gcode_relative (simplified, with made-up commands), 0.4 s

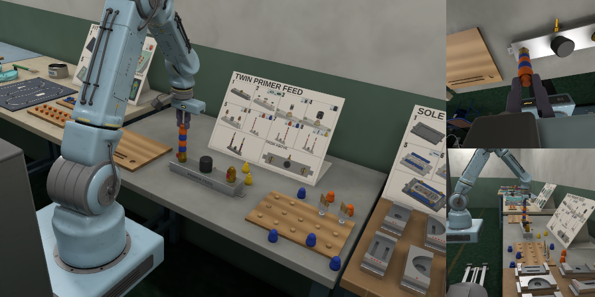R 504 101 170, 0 0 -100, -1 -100 0, 17. Base. Camera -341 -562 662, 76 45 -47, 54 -84 7

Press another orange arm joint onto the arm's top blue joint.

G91 G1 X0.0 Y0.0 Z-2.5 A0.1 B0.1 C0.0 S32.3
